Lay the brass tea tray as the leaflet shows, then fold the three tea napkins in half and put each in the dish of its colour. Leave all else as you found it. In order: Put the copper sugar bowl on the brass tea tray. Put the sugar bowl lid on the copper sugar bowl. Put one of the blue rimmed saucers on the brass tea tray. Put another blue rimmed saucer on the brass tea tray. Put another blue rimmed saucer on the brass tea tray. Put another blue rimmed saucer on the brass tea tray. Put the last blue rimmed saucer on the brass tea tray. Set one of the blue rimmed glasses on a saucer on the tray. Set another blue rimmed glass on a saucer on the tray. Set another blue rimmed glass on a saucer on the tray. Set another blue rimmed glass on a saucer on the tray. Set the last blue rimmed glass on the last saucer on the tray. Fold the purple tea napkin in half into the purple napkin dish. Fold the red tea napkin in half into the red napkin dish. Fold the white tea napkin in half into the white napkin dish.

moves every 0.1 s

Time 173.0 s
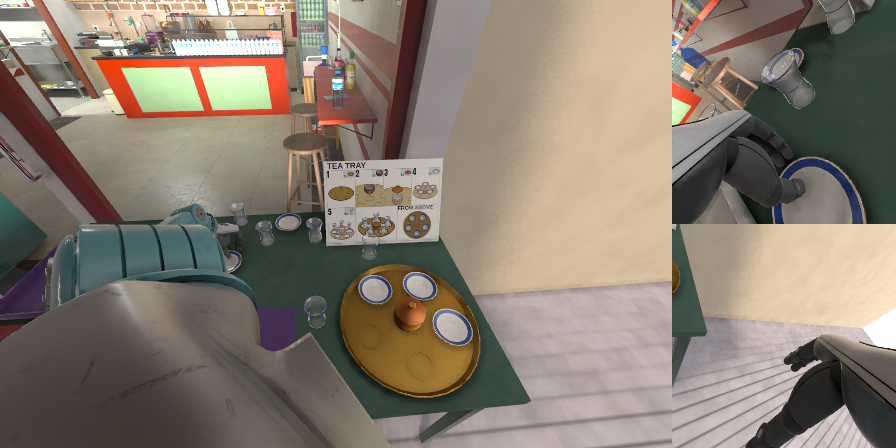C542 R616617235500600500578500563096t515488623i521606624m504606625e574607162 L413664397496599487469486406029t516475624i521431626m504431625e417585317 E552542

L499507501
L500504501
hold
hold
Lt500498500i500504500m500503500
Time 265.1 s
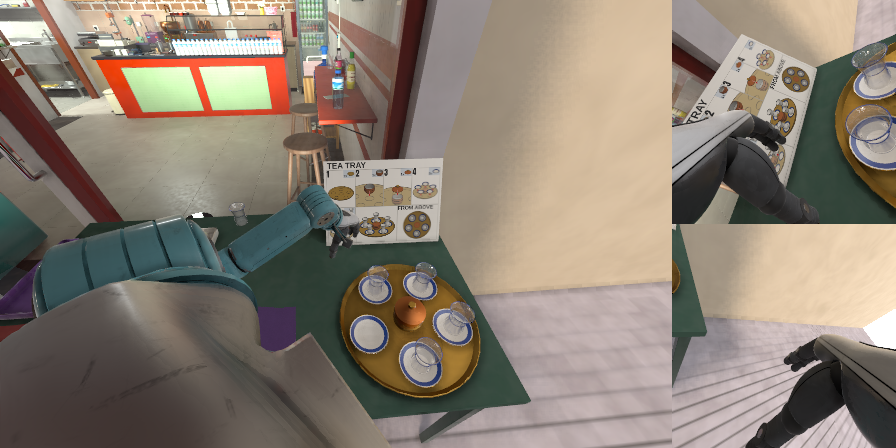C542 R616617235500600500578500563096t515488623i521606624m504606625e574607162 L506628377492600505443499418088t515504624i521402626m504401626e436600318 E552542

L455490525503493505500
L456491526503493505500
L455491527503493504500
L455491526503493504500
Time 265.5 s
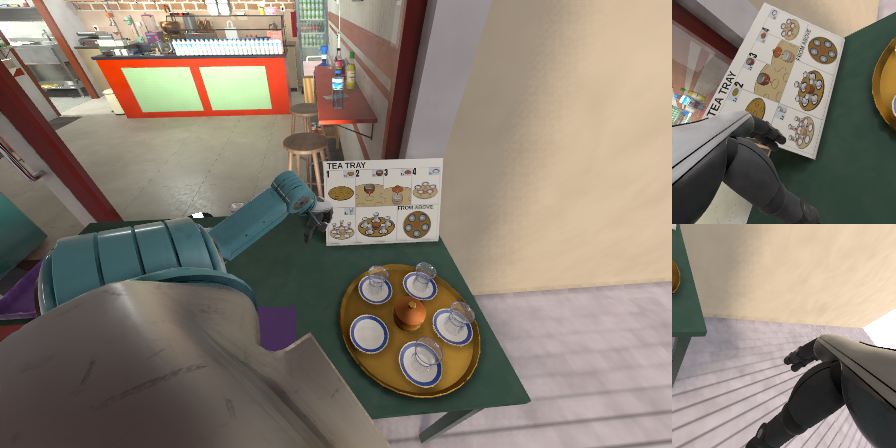C542 R616617235500600500578500563096t515488623i521606624m504606625e574607162 L487624387485599508451500413088t515504624i521402626m504401626e428595318 E552542

L455492526503494504500
L456493527503494504500
L456494528502494504500
L456494528502494504500
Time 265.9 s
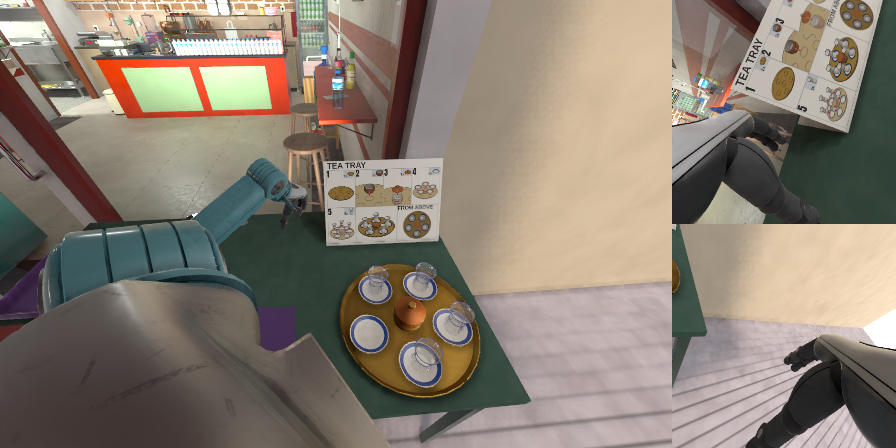C542 R616617235500600500578500563096t515488623i521606624m504606625e574607162 L468621398480597509459500409088t515504624i521402626m504401626e423591318 E552542

L456495528503494504500
L456495529503494504500
L456495529503494504500
L456496529502494504500
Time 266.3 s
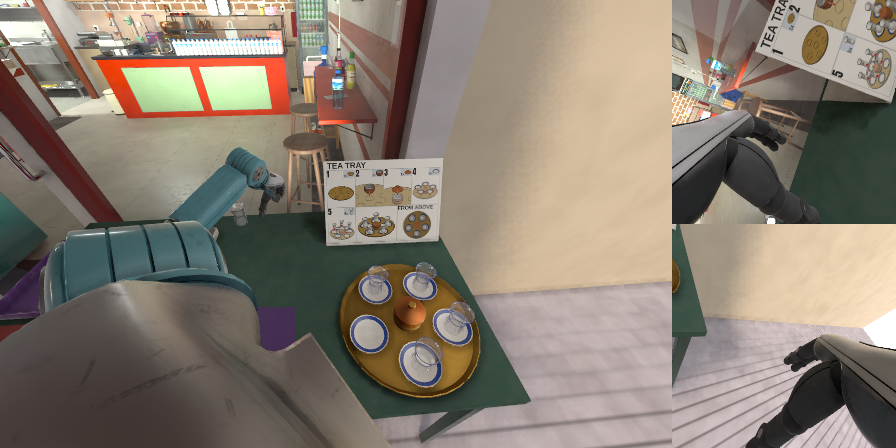C542 R616617235500600500578500563096t515488623i521606624m504606625e574607162 L449619410474596511467501406088t515504624i521402626m504401626e421587320 E552542

L456495530502494504500
L456494530503494504500
L457494529503494504500
L458495528503494504500e500482515
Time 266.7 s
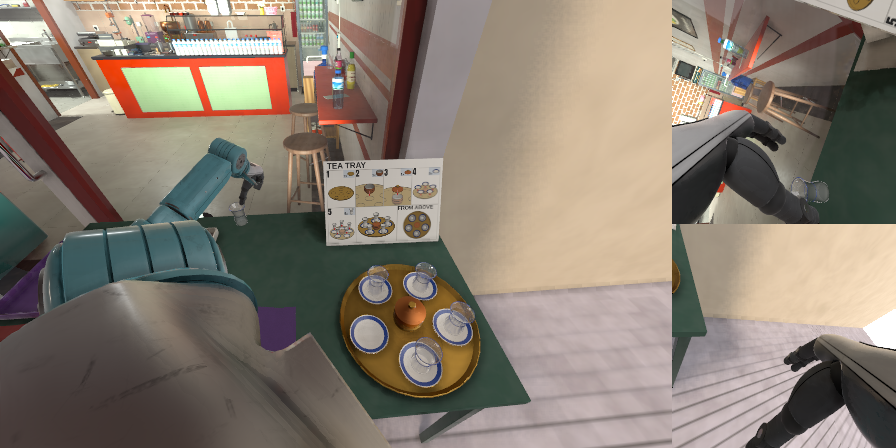C542 R616617235500600500578500563096t515488623i521606624m504606625e574607162 L430617422468594511475502403088t515504624i521402626m504401626e420582325 E552542

L461496527503495504500
L465497524503496504500
L470497521502496503500
L475498518502497502500
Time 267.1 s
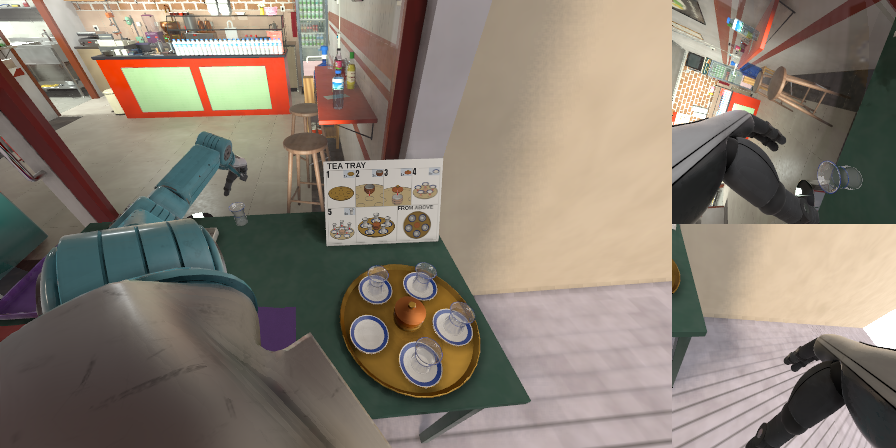C542 R616617235500600500578500563096t515488623i521606624m504606625e574607162 L415616432463592511481504402088t515504624i521402626m504401626e422575332 E552542

L480498514502497502500
L485499510501498502500
L491499506
hold
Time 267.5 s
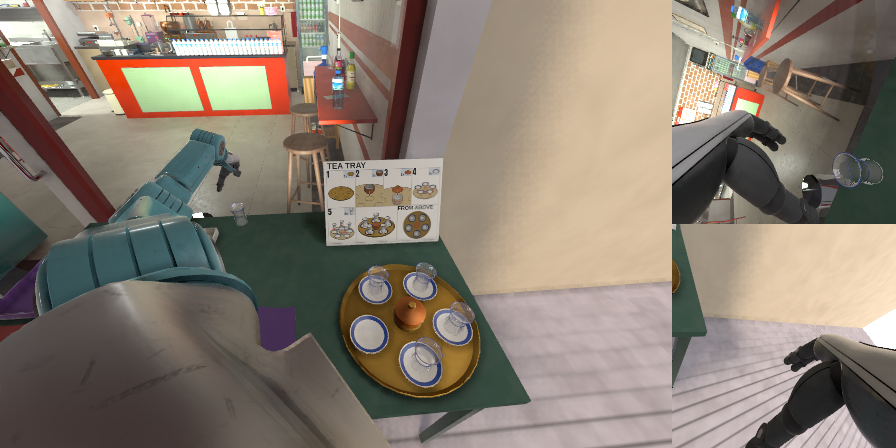C542 R616617235500600500578500563096t515488623i521606624m504606625e574607162 L408615436461591511484505401088t515504624i521402626m504401626e424571336 E552542

hold
hold
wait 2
R500505500e501504499 L500504499e501507499
R500512500e502511498 L500512499e502516499
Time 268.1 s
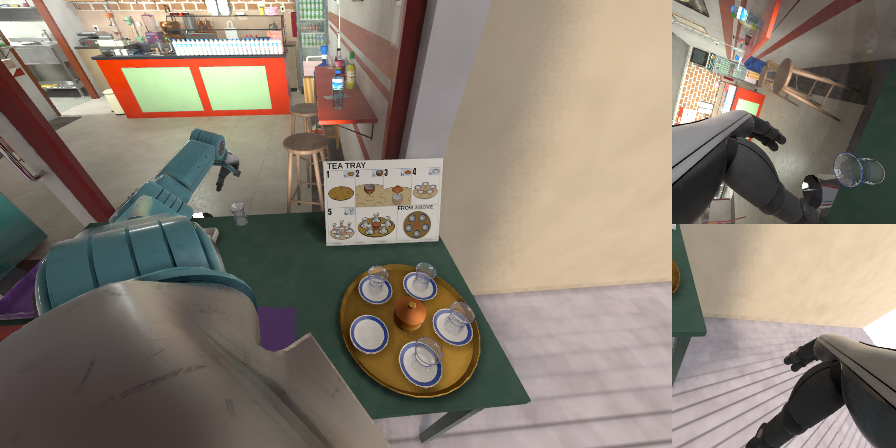C542 R616617235500600500578500563096t515488623i521606624m504606625e574607162 L408615436461591511484505401088t515504624i521402626m504401626e424571336 E552542

R500521500e502518498 L500521500e504525500
R500526501e501521497 L501526501e505528501
R500529500e499522497 L501528500e506529501
R500525500e501521498 L500525500e504527500
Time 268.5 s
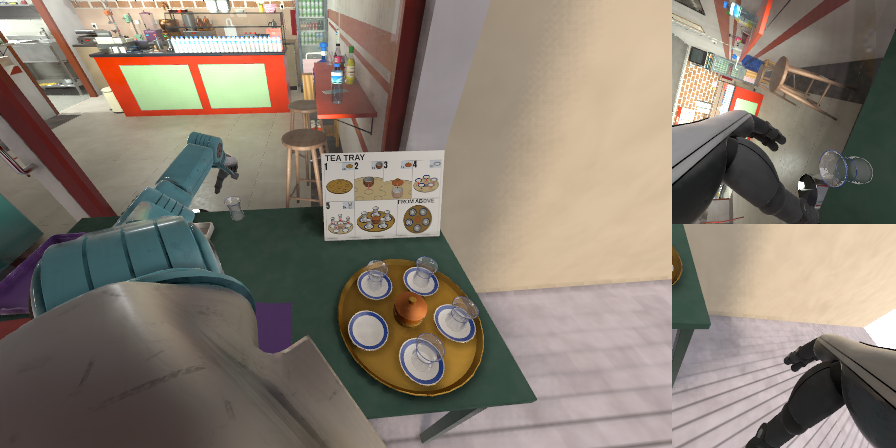C542 R615619233500600500578500563096t515488623i521606624m504606625e572606159 L406617435461591511484505401088t515504624i521402626m504401626e424574334 E552542

R500522500e502521499 L500522500e503526501
R500521500e503521499 L500521500e503525501
R500522500e503521499 L500522500e503525501
R500521500e503521499 L500522500e504526501
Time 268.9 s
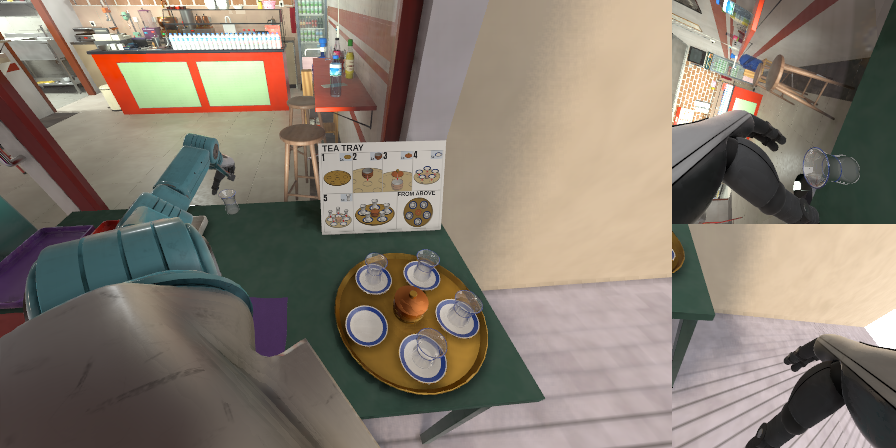C542 R613619232500600500578500563096t515488623i521606624m504606625e571606157 L404616433461591511484505401088t515504624i521402626m504401626e423575333 E552542

R500517500e505520500 L500518500e503525501
R500511499e506515500 L500510500e502520501
hold
R500500500
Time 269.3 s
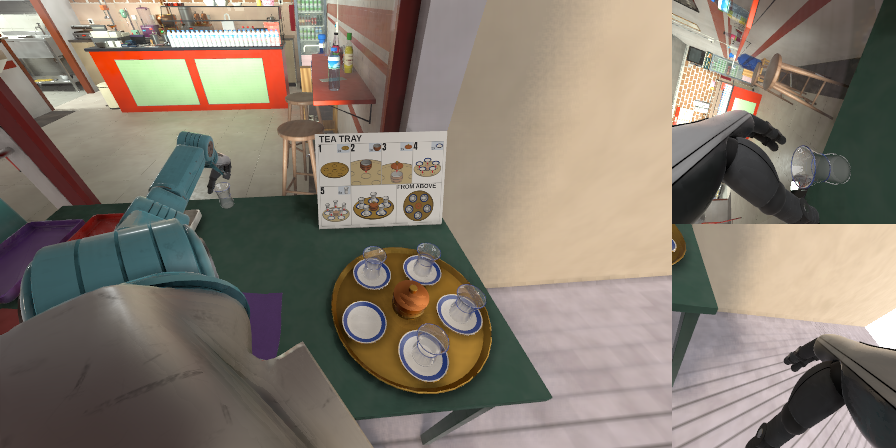C542 R611617230500600500578500563096t515488623i521606624m504606625e571605155 L403614432461591511484505401088t515504624i521402626m504401626e422576332 E552542

hold
hold
hold
L499505503
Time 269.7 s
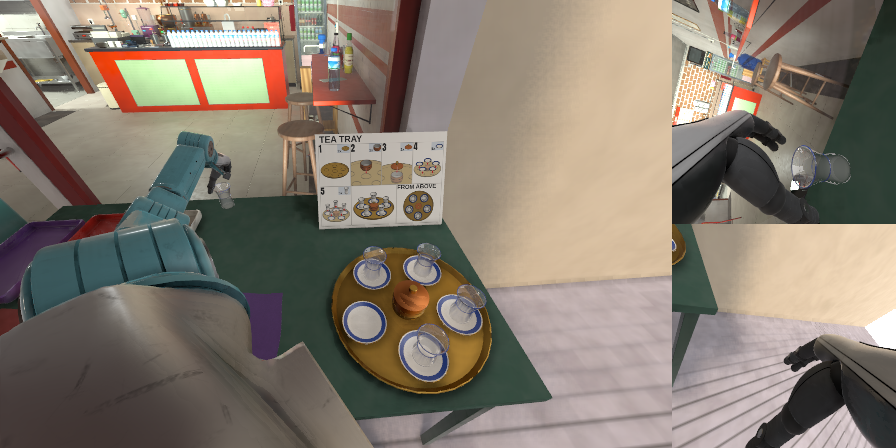C542 R611617230500600500578500563096t515488623i521606624m504606625e571605155 L403615432461591511484505401088t515504624i521402626m504401626e423576332 E552542

L498508506
L498510509
L497511509t500498500i500502500m500502500
R500500500 L498512507t500496501m500500499
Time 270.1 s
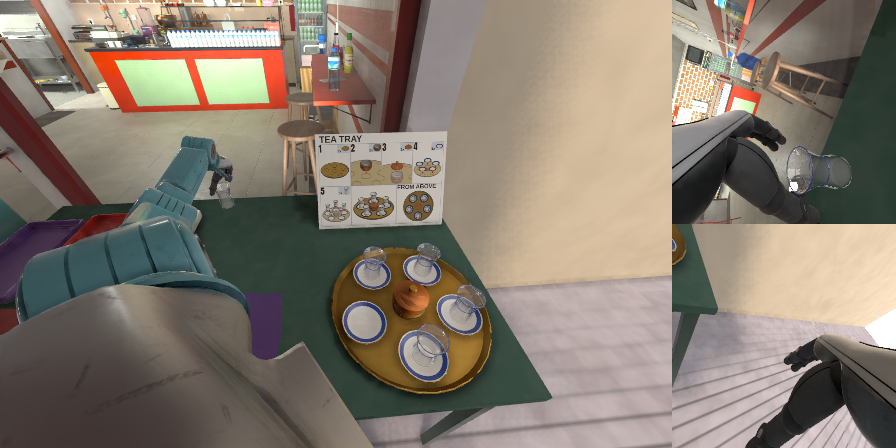C542 R611617230500600500578500563096t515488623i521606624m504606625e571605155 L401619435461591511484505401086t515503624i521403626m504402626e426574335 E552542

L498513504t500492501i500504501m500502500
L499513502t500497500i500503500m500503500
L500513501t500499500i500501500m500501500
L500511500t500497500i500503500m500502500
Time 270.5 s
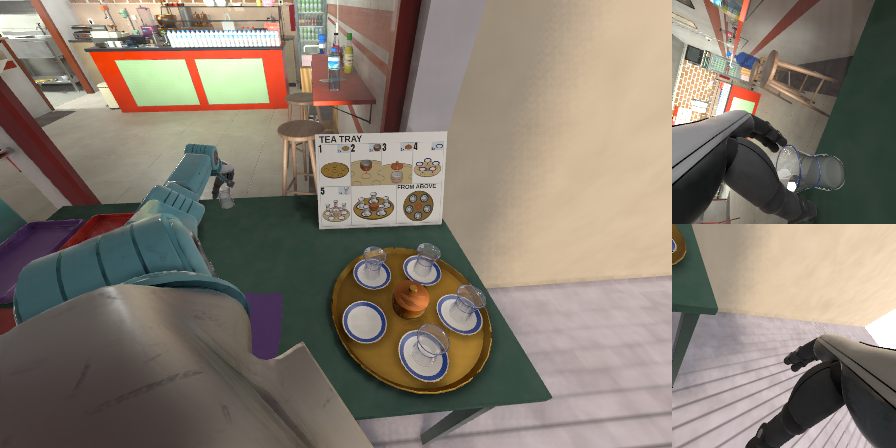C542 R611617230500600500578500563096t515488623i521606624m504606625e571605155 L401624436461591511484505401079t515499625i521406626m504404625e428573337 E552542

L500508500t500500499i500501500m500503500
L500505499t500499500i501500500m500501500
Lt500502500m500502500
Lt500498500i500500499
Lt500493500i499503500m500502500
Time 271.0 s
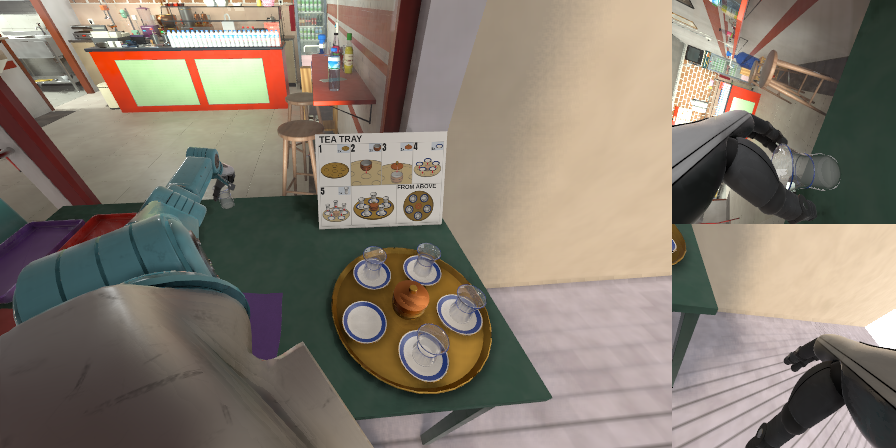C542 R611617230500600500578500563096t515488623i521606624m504606625e571605155 L401626436461591511484505401077t515499625i522407626m504406625e429574337 E552542

Lt500501500i500499500m500501500
Lt500498500i500502500m500503500
Lt500498500i500503500m500504500
Lt500498500i500503500m500505500
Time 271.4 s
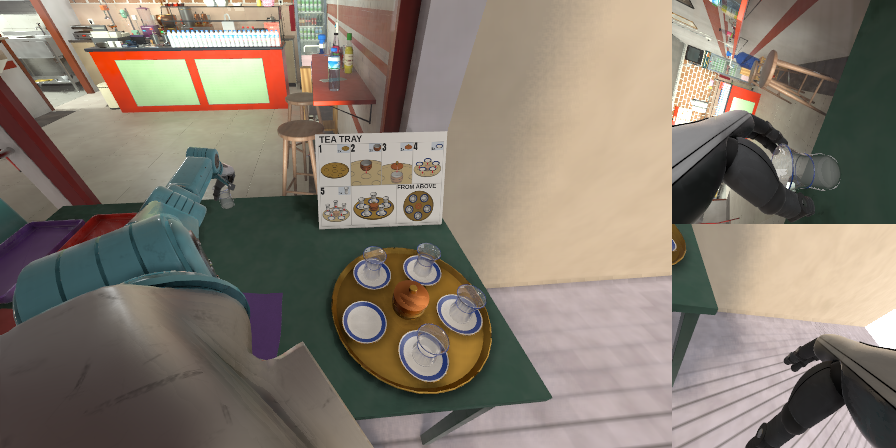C542 R611617230500600500578500563096t515488623i521606624m504606625e571605155 L401626436461591511484505401069t515494625i521410626m504410625e429574337 E552542

Lt500498500i500504500m500505500
Lt500497500i500504500m500505500
Lm500505500
Li500504500m500505500
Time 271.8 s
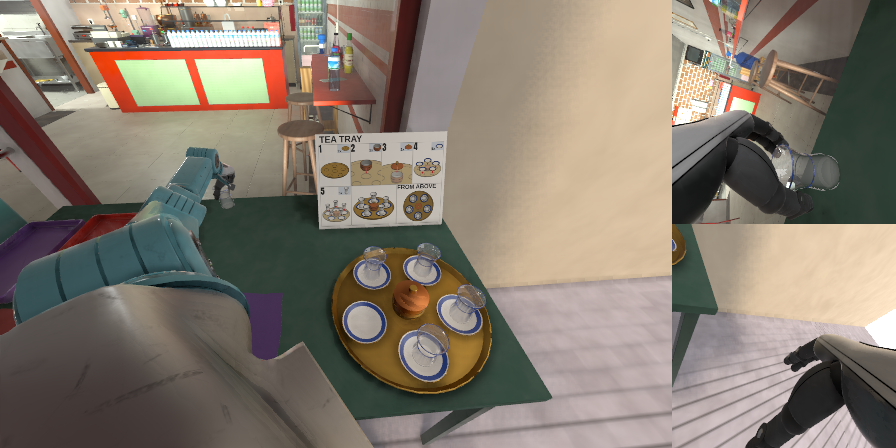C542 R611617230500600500578500563096t515488623i521606624m504606625e571605155 L401626436461591511484505401062t515492625i521414626m504416625e429574337 E552542

Lt500497500i500504500m500505500
Li500504500m500505500
Lt500497500i500504500m500505500
Lt500497500i500505500m500505500
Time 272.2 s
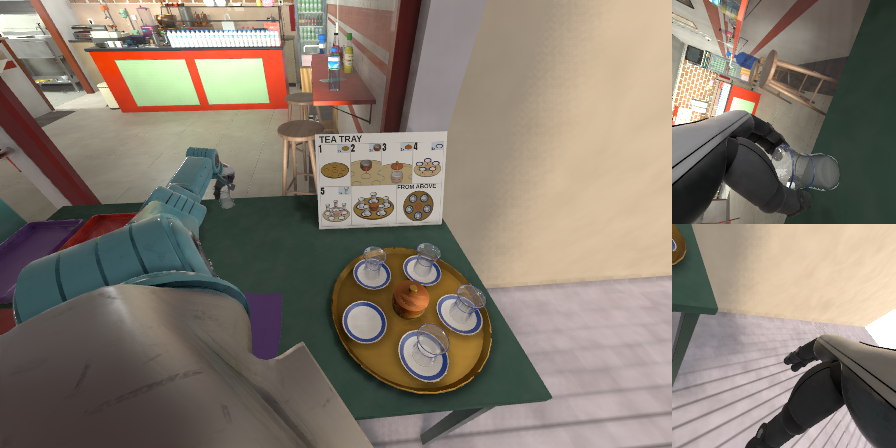C542 R611617230500600500578500563096t515488623i521606624m504606625e571605155 L401626436461591511484505401054t515489625i521419626m504422626e429574337 E552542

Lt500497500i500505500m500505500
Lt500496500i500505500m500505500
Li500506500m500506500
Lt500496500i500506500m500501500
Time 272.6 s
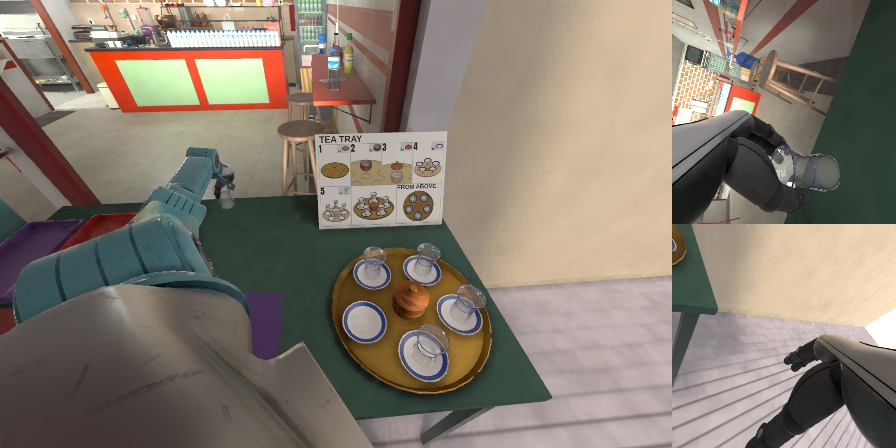C542 R611617230500600500578500563096t515488623i521606624m504606625e571605155 L401626436461591511484505401046t515486625i521425626m504427626e429574337 E552542

Lt500501500i500506500
Lt500498499i500502499m500502499
Lt500494499i500503499m500504499
Lt501488499i500505499m500505499
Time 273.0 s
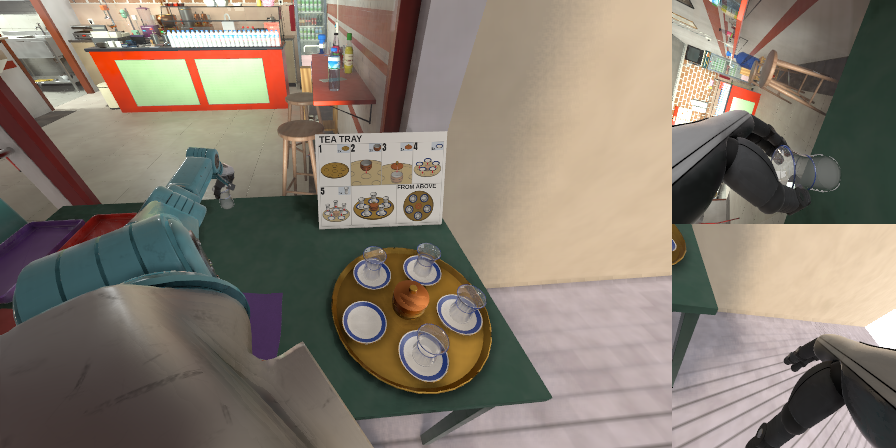C542 R611617230500600500578500563096t515488623i521606624m504606625e571605155 L401626436461591511484505401044t515486624i521427625m504427625e429574337 E552542

hold
Lt500489499i500506499
Lm500505499
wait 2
Le496495500
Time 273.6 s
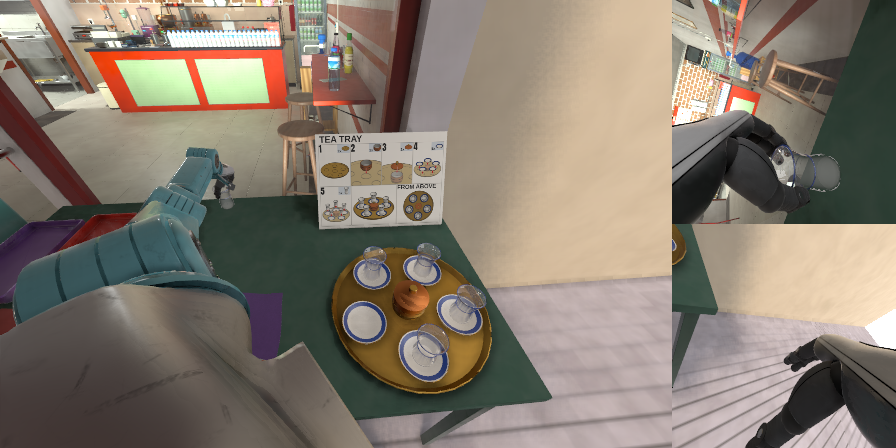C542 R611617230500600500578500563096t515488623i521606624m504606625e571605155 L401626436461591511484505401043t515485625i521427625m504428626e429574337 E552542

Le492491500
Le491488500
Le492488501
Le493487501
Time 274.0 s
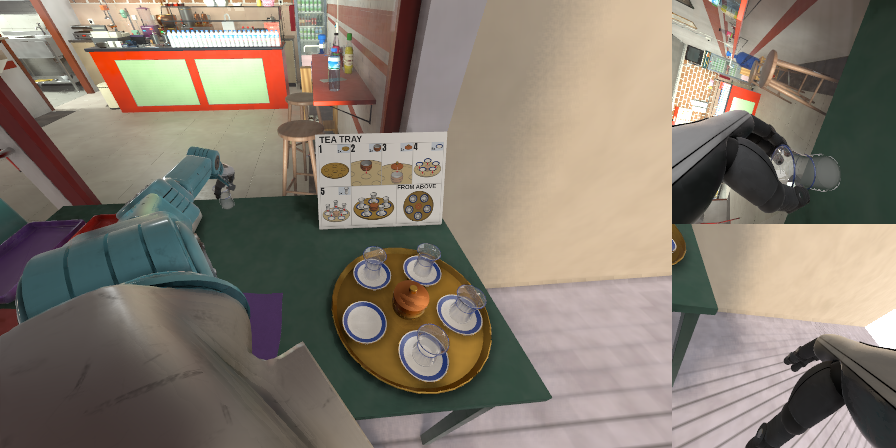C542 R611617230500600500578500563096t515488623i521606624m504606625e571605155 L401626436460591511484505401043t515485625i521427625m504428626e426570337 E552542

L500497500
L500493499
L501488498
L501484497e486491494
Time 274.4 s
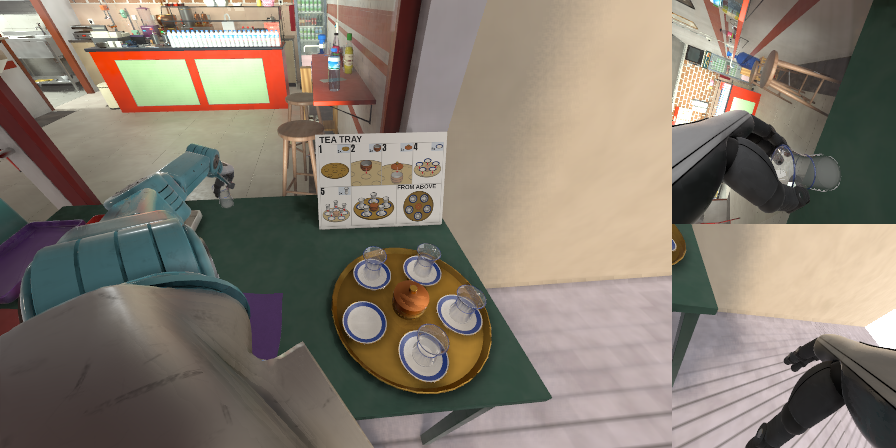C542 R611617230500600500578500563096t515488623i521606624m504606625e571605155 L401624436461591511484505401043t515485625i521427625m504428626e423567337 E552542

L505483494e484491491
L510483490
L515487486
L519493482
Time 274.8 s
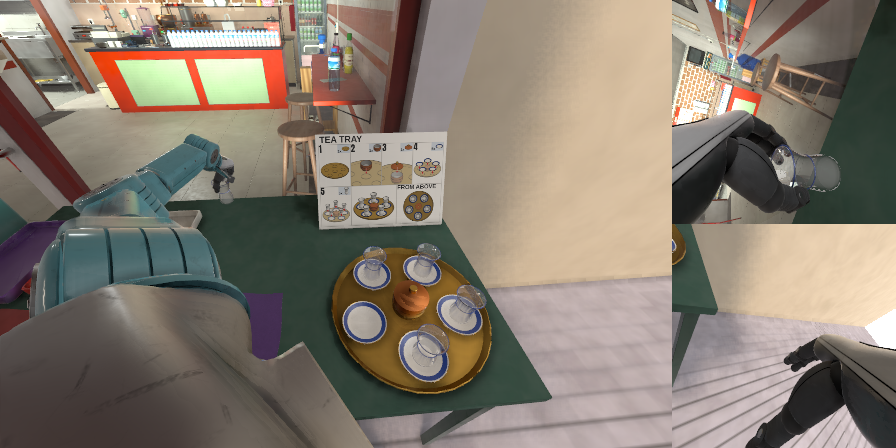C542 R611617230500600500578500563096t515488623i521606624m504606625e571605155 L405617432461591511484505401043t515485625i521427625m504428626e416565332 E552542

L525496480499499499500
L528497478
L530498476
L532499474500499500500
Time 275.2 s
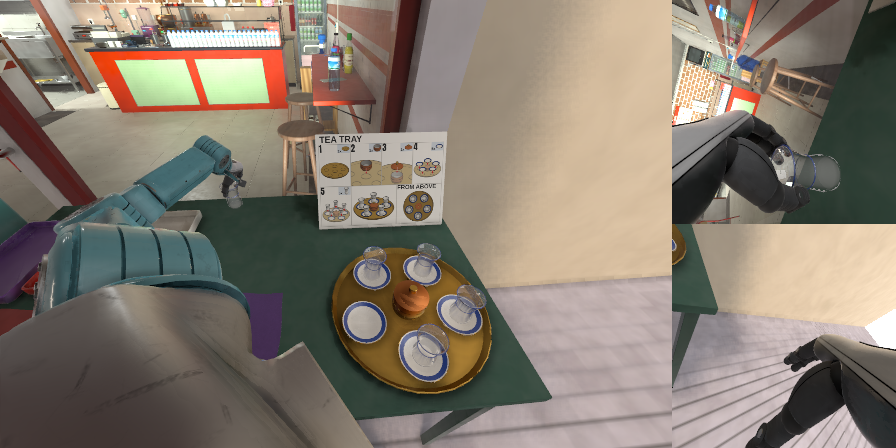C542 R611617230500600500578500563096t515488623i521606624m504606625e571605155 L416616423461592511485505401043t515485625i521427625m504428626e412570324 E552542

L533499473
L533500473499499499500e496507490
L533500474e497504493
L533500474499499499500
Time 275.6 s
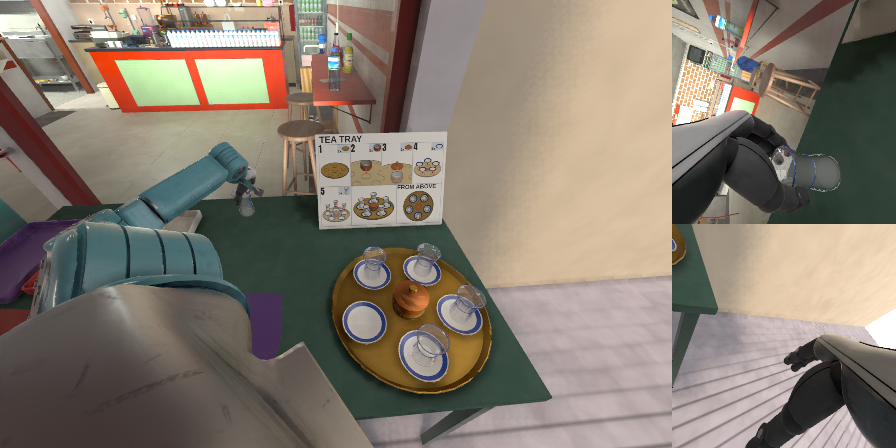C542 R611617230500600500578500563096t515488623i521606624m504606625e571605155 L430615412461592510486505401043t515485625i521427625m504428626e410574320 E552542

L534499474499499499500
L534499474
L533499474499499500500
L533500473e503500504
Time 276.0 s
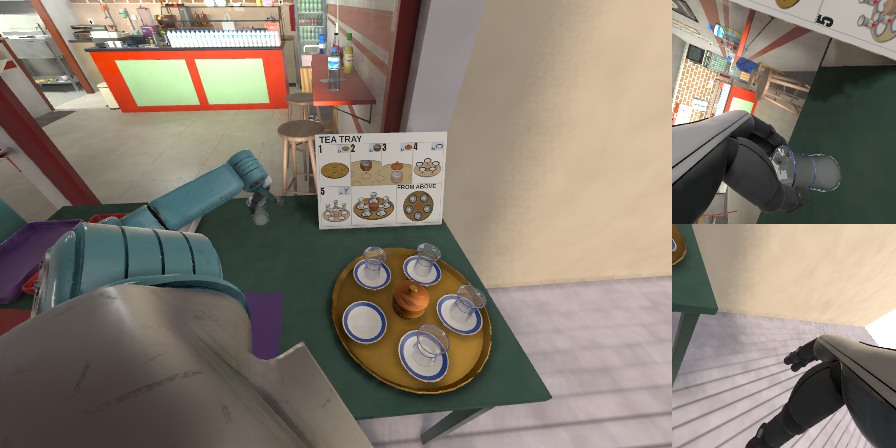C542 R611617230500600500578500563096t515488623i521606624m504606625e571605155 L444615401462592509487505401043t515485625i521427625m504428626e411576318 E552542

L533500473499499499500e504499507
L533499473499499499500
L533498473
L533498474499499500500
